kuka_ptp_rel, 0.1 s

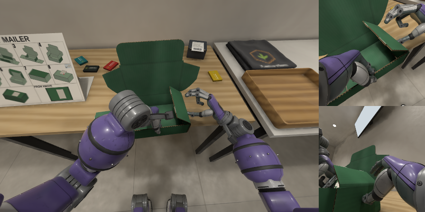R joints 23 25 -2 94 136 -55 -74, 456 -122 870, 26 93 -27, 55 9 83, 67, tips 15 3 124, 23 85 126, 6 85 125, -10 40 66. L joints 44 13 -39 134 16 -113 55, 356 5 837, -28 -23 -93, -96 1 29, 0, tips 15 -39 124, 23 -52 126, 5 -51 125, -10 -43 56. Torso joints 392. Base. Head 0 55. Camera 170 0 1261, 57 0 -82, 0 -100 0

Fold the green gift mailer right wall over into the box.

R: PTP_REL {A1 0.01, A2 -0.24, A3 0.48, A4 0.43, A5 -0.91, A6 -1.12, A7 -2.64}
R: GRIP(64.2)
L: GRIP(0.2)
